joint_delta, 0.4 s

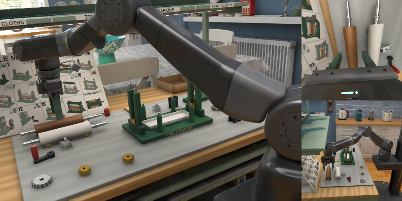R joints -33 66 30 0 84 -57, 705 343 861, 0 0 -100, -100 0 0, 64. Torso joints 376. Base. Camera -240 480 1184, 84 -44 -32, -49 -87 -7

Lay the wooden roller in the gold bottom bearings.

R501513511500477499503 B500500500
